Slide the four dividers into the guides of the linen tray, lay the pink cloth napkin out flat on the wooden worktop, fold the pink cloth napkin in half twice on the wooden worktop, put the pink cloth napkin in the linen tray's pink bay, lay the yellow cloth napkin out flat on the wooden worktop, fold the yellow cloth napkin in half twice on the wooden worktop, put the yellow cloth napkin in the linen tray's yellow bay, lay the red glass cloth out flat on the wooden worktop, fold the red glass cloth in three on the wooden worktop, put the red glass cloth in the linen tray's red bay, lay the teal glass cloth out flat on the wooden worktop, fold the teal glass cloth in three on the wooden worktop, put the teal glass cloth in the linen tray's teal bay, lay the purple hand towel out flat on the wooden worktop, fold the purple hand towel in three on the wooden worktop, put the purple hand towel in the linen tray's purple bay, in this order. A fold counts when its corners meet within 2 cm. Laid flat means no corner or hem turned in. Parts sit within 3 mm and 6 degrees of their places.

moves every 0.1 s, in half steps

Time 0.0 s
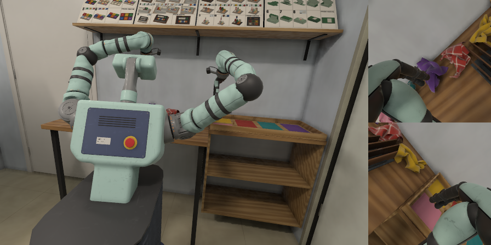C515 R542523498500600500504500600081t513490603i518589604m503589605e552504406 L449503523500600500496500400080t513510603i518411604m503410605e378483484

R498496498 L498498498
B500498500
B502492499
B503483498
B504474497
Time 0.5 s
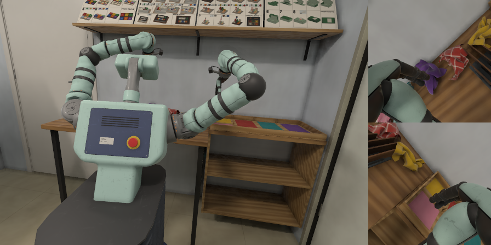C515 R547522499500600500504500600081t513490603i518589604m503589605e556504407 L453503524500600500496500400080t513510603i518411604m503410605e382483485

B506467496
B508460495
L502496498 B509453494
B509447494
B510442493
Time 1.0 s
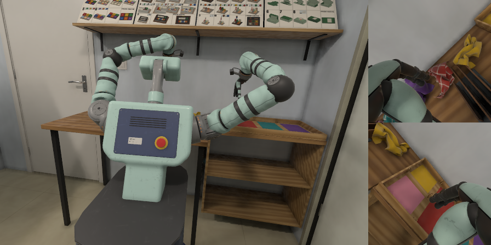C515 R575522500500600500506500600081t513490603i518589604m503589605e579504408 L482503527500600500494500400080t513510603i518411604m503410605e407483489

B511437492
B511434492
B512433492
B512432492
B512432492
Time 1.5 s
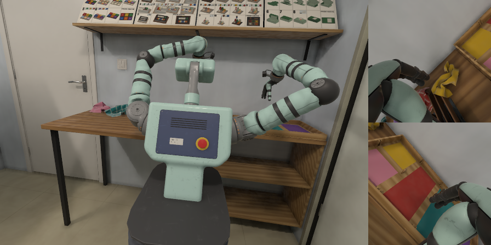C515 R615523500500600500509500600081t513490603i518589604m503589605e616504408 L523503530499600500491500400080t513510603i518411604m503410605e446483495

B512434492
B511437492
B510439493
B510443493
B509450494
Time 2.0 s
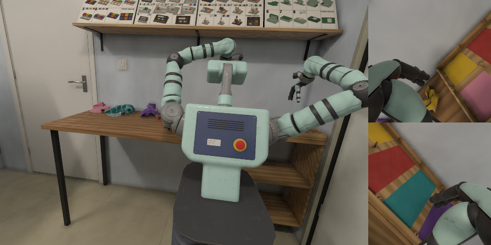C515 R652523499500600500512500599081t513490603i518589604m503589605e651504407 L561503531499600500488500401080t513510603i518411604m503410605e483483499

B508456495
B507462495
B506470496
B504478497
B502486499
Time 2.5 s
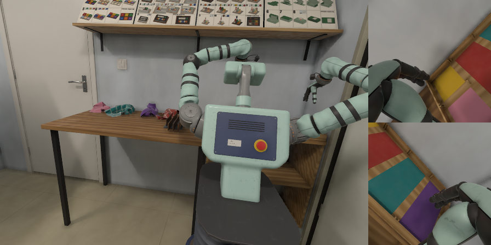C515 R671523499500600500514500599081t513490603i518589604m503589605e670504406 L580503532499600500486500401080t513510603i518411604m503410605e504483501

hold
hold
hold
R500498498
hold
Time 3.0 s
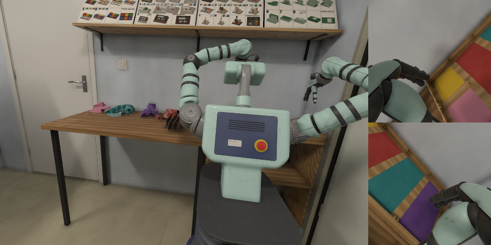C515 R671523499500600500514500599081t513490603i518589604m503589605e671504406 L580503532500600500486500401080t513510603i518411604m503410605e506483501

hold
hold
hold
hold
hold
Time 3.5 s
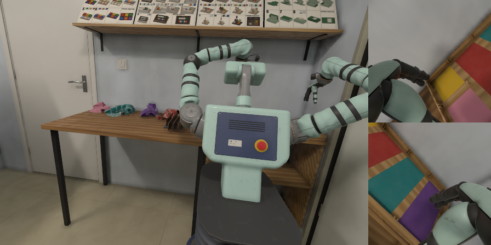C515 R671523499500600500514500599081t513490603i518589604m503589605e671504406 L580503532500600500486500401080t513510603i518411604m503410605e506483501

L488504499502506502500t500499500e488514518
L474514501504514503500t500493502i500504501m500502500e472528534
L459524507506520503500t500499501i500502501e455546548
L447532510507524505500t500491502i500503501m500503500e445554549
L443536511507526507500t500480502i500510503m500506501
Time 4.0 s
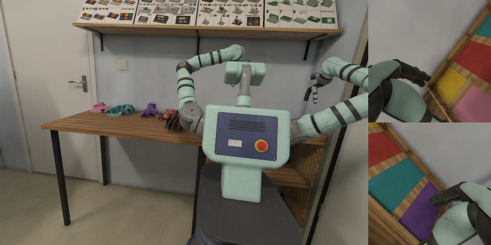C515 R671523499500600500514500599081t513490603i518589604m503589605e671504406 L571510534496600506470505405077t513504605i518414605m503413605e496491509

L445534509507528507500t500496500i500505500m500505500
L447534508507528507500m500504500
L445536513509528507500t500506498i500499499m500504500
L445536513509528507500i500501500m500501500
L443536511507528507500t500492501i500506501m500503500
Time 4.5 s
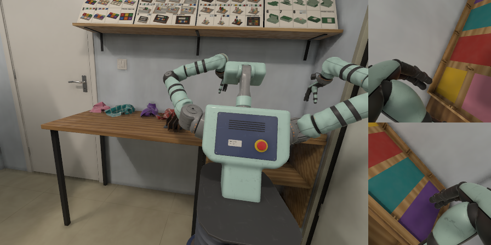C515 R671523499500600500514500599081t513490603i518589604m503589605e671504406 L556520538493598516445510417068t513500605i518420606m503419606e478505514

L443536511507528507500t500499500i500501500m500502500
L443536511507528507500t500497500i500502500m500505500
L445536513507528507500i500501499m500505500
L447538512507526507500i500504499m500505499
L449536512507526507500t500498500m500505500
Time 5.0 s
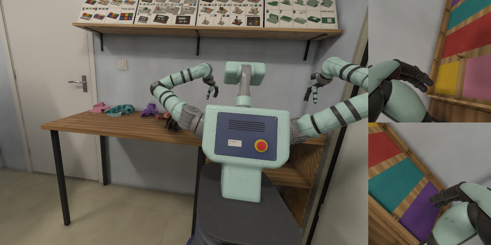C515 R671523499500600500514500599081t513490603i518589604m503589605e671504406 L541531542492596526424511436057t513496605i518426605m504426605e461520511

L449534512509528507500t500498500i500505500m500505500
L445536511509528507500t500498499i500506500m500505500
L443538509507528507500t500495499m500505500
L445536509507528507500t500497500i500505500m500505500e452530449
L445534511509528507500t500495500i500505500m500505500
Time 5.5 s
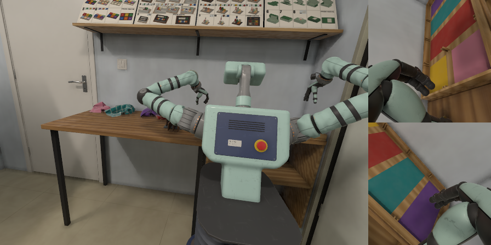C515 R671523499500600500514500599081t513490603i518589604m503589605e671504406 L526542546495593535409510459045t513491604i518433605m504434605e445530499

L445534511509528507500t500495500i500505500m500505500
L445534511507528507500i500505500m500505500
L445536513507528507500t500496500i500505500m500504500
L445536513509528507500t500496500i500505500m500505500
L445536513509528509500t500496500i500504500
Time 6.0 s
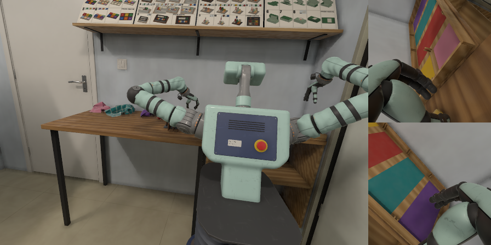C515 R671523499500600500514500599081t513490603i518589604m503589605e671504406 L513552549500591542402507483033t513486604i518440605m504440605e438526480

L445536513509528509500t500496500i500505500m500505500
L443536513509528507500t500496500
L443534511509528507500t500496500i500504500m500504500
L455528507507522507500t500496500
L468518504505516505500t500495500
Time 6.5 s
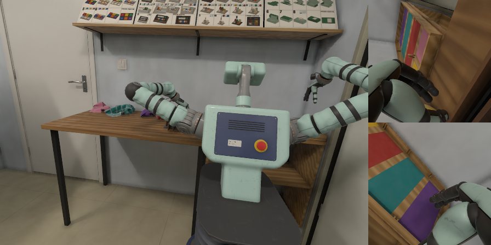C515 R671523499500600500514500599081t513490603i518589604m503589605e672504406 L498562553506587549400501509020t513479604i518446605m504446605e438521473

L484508500t500495500
L496500497502502502500t500493498i500505498m500502499
Lt501487496i500509497m500505498
Lt499500500i500499500m500499500
Lm500498501
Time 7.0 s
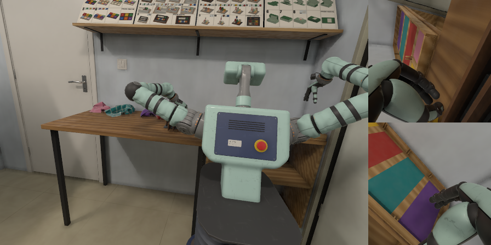C515 R671523499500600500514500599081t513490603i518589604m503589605e671504406 L497563553506586550401500512009t513471603i518450604m504448604e438521473

Lt499506502
L500496498i500498501
L500494496
hold
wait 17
L500498498
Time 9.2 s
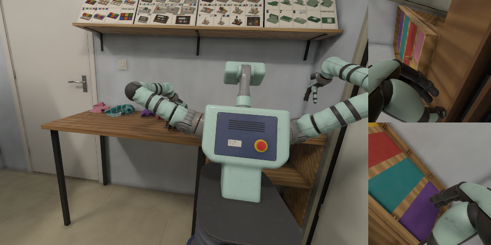C515 R671523499500600500514500599081t513490603i518589604m503589605e671504406 L497562553506586550401500512016t512475604i518447605m504447605e438521472

L500502496
L500506496
L500508496
L500508496500502500500
L500508498
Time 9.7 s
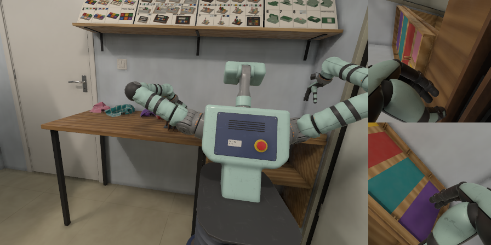C515 R671523499500600500514500599081t513490603i518589604m503589605e671504406 L497565553506586550401500512016t512475604i518447605m504447605e438520472

L502508498
L502508496
L500510496
L500510498
L500508498
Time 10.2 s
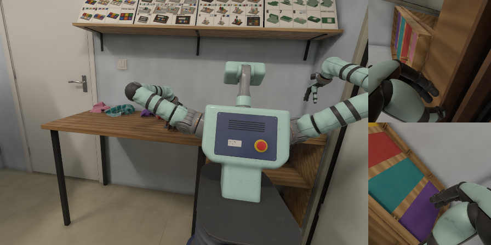C515 R671523499500600500514500599081t513490603i518589604m503589605e671504406 L497568553506587550401500512016t512475604i518447605m504447605e438521473

L500508498
L500508498
L500508496
L500506496
L500506498
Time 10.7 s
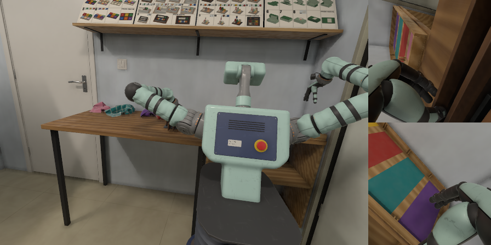C515 R671523499500600500514500599081t513490603i518589604m503589605e671504406 L497571553506586550401500512016t512475604i518447605m504447605e438521473

L500508498
L500508496
L500506496
hold
hold
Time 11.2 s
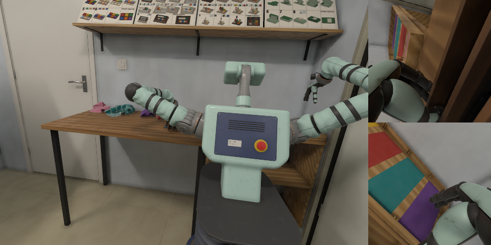C515 R671523499500600500514500599081t513490603i518589604m503589605e671504406 L497573553506587550401500512016t512475604i518447605m504447605e437522473

hold
Lt500495500i500505500m500505500
hold
Lt500495500i500505500m500505500
Lt500496500i500506500m500505500
Lt500496500i500505500m500505500
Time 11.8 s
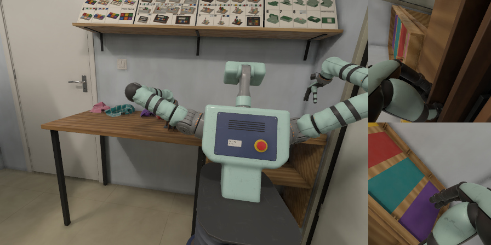C515 R671523499500600500514500599081t513490603i518589604m503589605e671504406 L497573553506587550401500512005t513470604i518452606m504453605e437522473

Lt500501500i500506500m500505500
Lt501491497i500506497m500502498
Lt503477490i499514493m500506496
Lt505465481i498520488m500509494
Lt505466480i497522488m501511494
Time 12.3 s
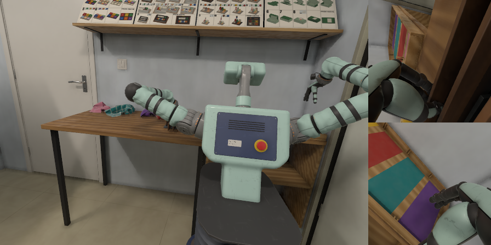C515 R671523499500600500514500599081t513490603i518589604m503589605e671504406 L497573553506587550401500512000t513468604i520456605m503455605e437522473

Lt505466480i496522487
hold
L499494490i498523487m498512494
L496494480
L494494468
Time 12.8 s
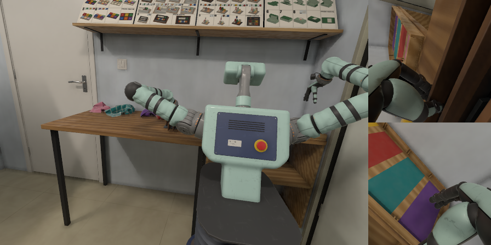C515 R671523499500600500514500599081t513490603i518589604m503589605e671504406 L497573551506586550401500512000t512467604i518455605m506455605e438520471

L493494463
L495494460e500488470
L497496458e498494468
L495496456e498494466
L495496456e500496466
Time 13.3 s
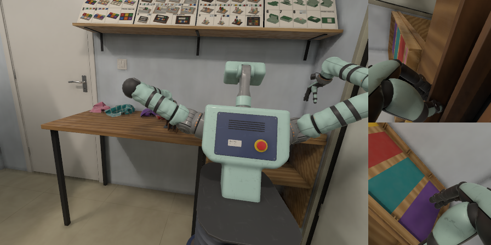C515 R671523499500600500514500599081t513490603i518589604m503589605e672504406 L496573541506586550401500512000t512467604i518455605m506455605e438515461

L495494460e500500466
L496492464e498506470
L497482472t507467480m499513492e497508476
L498474482e496510484
L499468490e495512493
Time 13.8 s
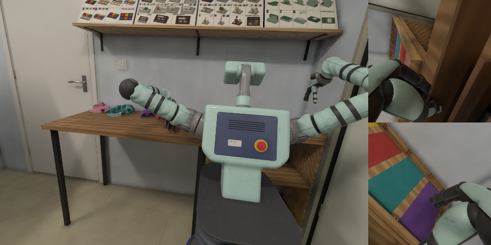C515 R671523499500600500514500599081t513490603i518589604m503589605e672504406 L495569532506586550401500512000t512468604i518456605m501455605e438516452

L500462496m503511494e494514499
L500460500e493514505
L500460500e493514509
L500464502m498512493e493512511
L500470502e495510513
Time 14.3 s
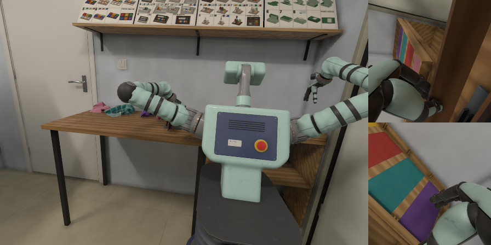C515 R671523499500600500514500599081t513490603i518589604m503589605e672504406 L495560532506587550401500512000t513467604i518455605m508455605e436520451

L500482502
L500492500
Lm497513492
hold
hold
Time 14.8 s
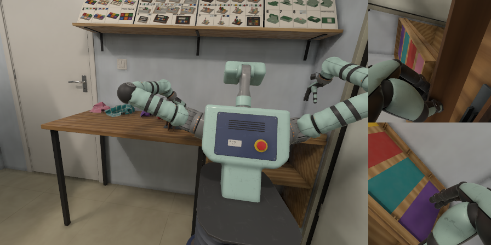C515 R671523499500600500514500599081t513490603i518589604m503589605e672504406 L495558533506587550401500512000t513467604i518455605m502455605e436521452

Lm502510494
hold
hold
hold
hold
hold
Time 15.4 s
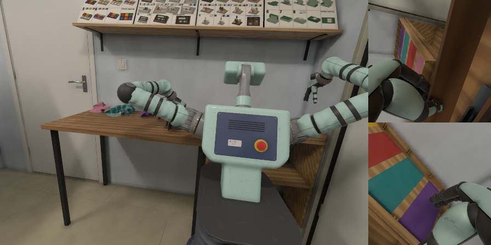C515 R671523499500600500514500599081t513490603i518589604m503589605e672504406 L495558533506587550401500512000t514467604i518455605m504455604e436521452

L510490501496496498500
L521482504492492499500
L531476506486486500500
L537474506482482498500
L541472505482482498500
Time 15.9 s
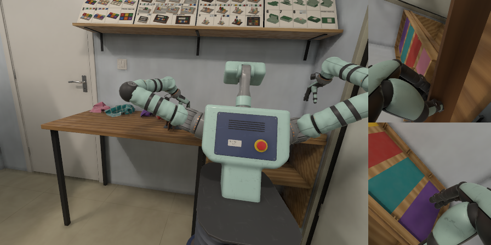C515 R671523499500600500514500599081t513490603i518589604m503589605e672504406 L501554534502591541400502502000t514467604i518455605m504455604e436520459

L541472505482482498500t504467481
L541472507479482496500
L543472509479480496500
L541472509482480498500
L539472509482482498500
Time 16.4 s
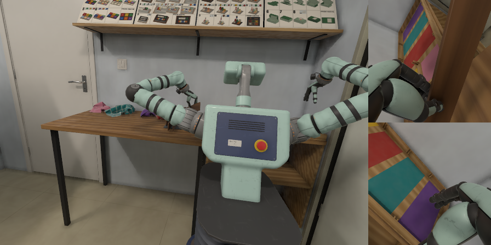C515 R671523499500600500514500599081t513490603i518589604m503589605e671504406 L511548536498597524401502486000t514467604i518455605m504455604e438524478

L539470505482482498500
L539470503482482498500
L532466500481484496500
L528464495481486496500
L523460491483490496500
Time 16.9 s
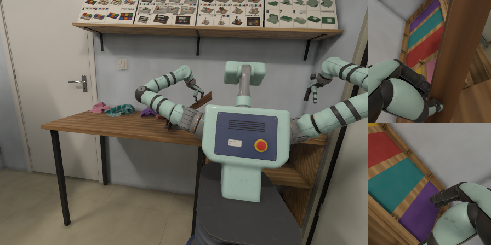C515 R671523499500600500514500599081t513490603i518589604m503589605e671504406 L522539537498600504405499469000t514467604i518455605m504455605e444527496

L521458491483492494500
L517458492483492494500
L515460490485492494500
L511464489487494493500
L509470491491496495500t503468481
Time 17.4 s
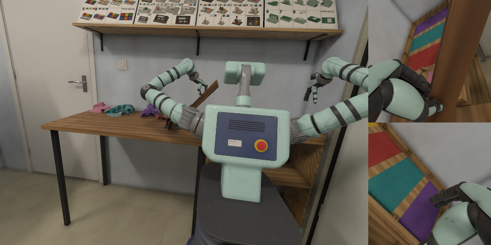C515 R671523499500600500514500599081t513490603i518589604m503589605e671504406 L527529534504599489407499462000t514467604i518455605m504455605e450524502

L505482493496498498500
hold
hold
hold
hold
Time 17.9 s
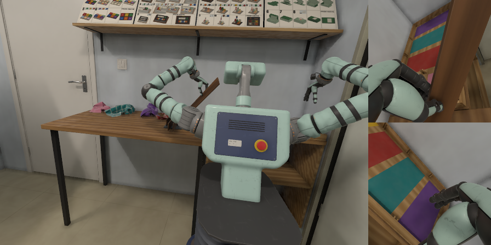C515 R671523499500600500514500599081t513490603i518589604m503589605e671504406 L528527533504599487408499461000t513467604i518455605m504455605e450523503

hold
hold
hold
hold
L519502504504504500500
L542508511508506499500
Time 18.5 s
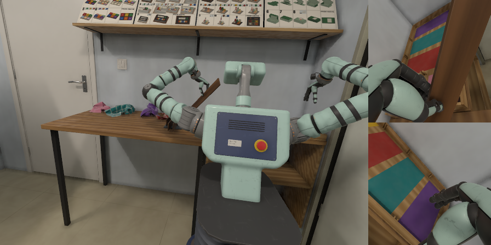C515 R671522499500600500514500599081t513490603i518589604m503589605e671504406 L531527534504599489407500463000t513467604i518455605m504455605e451524504

L558512515512510501500
L567514518516512500500
L573514519516514498500e548506545
L577514519516514498500
L579516519518514498500
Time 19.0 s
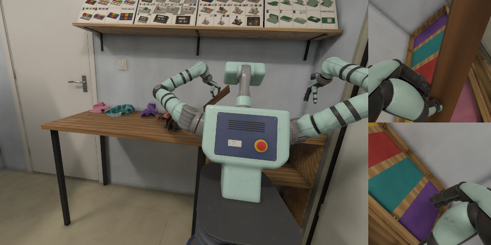C515 R671523499500600500514500599081t513490603i518589604m503589605e671505406 L550532541503600502403504475000t513467604i518455605m504455605e464525516

L581520520518514498500
L581518520518512498500
L579514523518512498500t502468481i498524486m500511495
L579516521518514498500
L579520519518514498500
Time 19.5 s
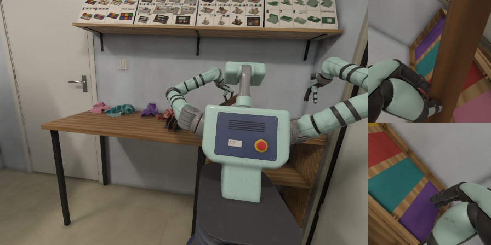C515 R671523499500600500514500599081t513490603i518589604m503589605e671504406 L573538547505598517401507489000t512467604i517455605m501455605e482529527

L579520519518514498500
L577520521518514498500
L577520521518514498500
L575520521518512498500
L577518519518512498500
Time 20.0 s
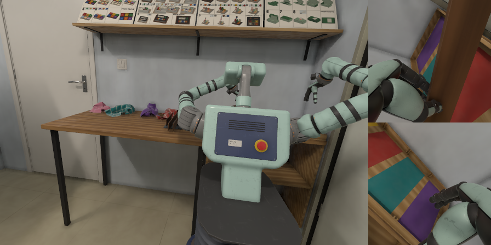C515 R671523499500600500514500599081t513490603i518589604m503589605e671505406 L593543553509595529400509501000t512467604i517455605m501455605e501534532

L577518519520514498500
L577518521520514498500
L575520523518514498500m504512493
L575520521518514498500
L573520521518512498500
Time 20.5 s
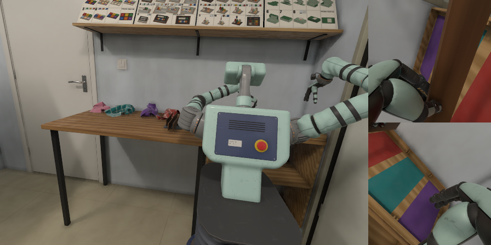C515 R671523499500600500514500599081t513490603i518589604m503589605e671504406 L617550561515589543402508517000t512467604i517455605m501455605e521539532

L571518520518512498500
L566518516516510498500
L554518512510506499500
L544520511
L535520510
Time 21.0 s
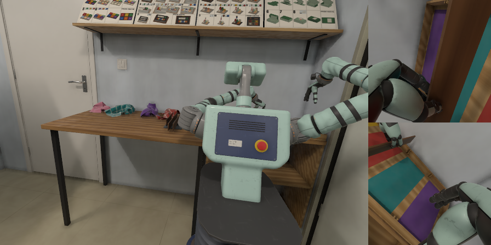C515 R671523499500600500514500599081t513490603i518589604m503589605e671504406 L633557565518585549403506524000t512467604i517455605m501455605e538541526

L529518507
L523514503
L516510502
L508504501t502468482m504513493
hold
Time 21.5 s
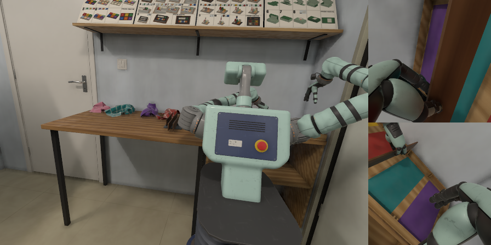C515 R671523499500600500514500599081t513490603i518589604m503589605e671504406 L639560567518585550403506524000t512467604i517455605m501455605e545542523

hold
hold
hold
L496496497
L494496497
L494496497
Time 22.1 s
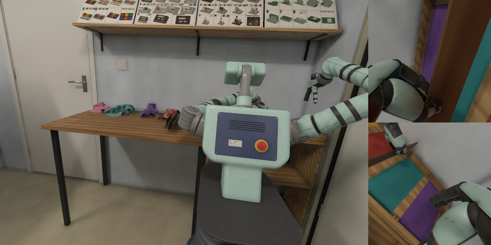C515 R671523499500600500514500599081t513490603i518589604m503589605e671504406 L638560567518585550403506524000t511467604i517455605m501455605e545542523

Li498524486m504514492
hold
hold
L496498497
L496500497500498498500
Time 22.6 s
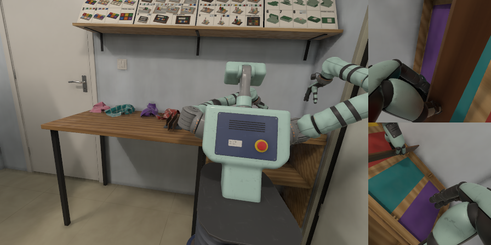C515 R671523499500600500514500599081t513490603i518589604m503589605e671504406 L638561567518585550403506524000t511468604i518456605m502455605e544542523

L496502498502498496500
L496504498502498496500
L496504498502498496500
L496504498502498496500
L496502497
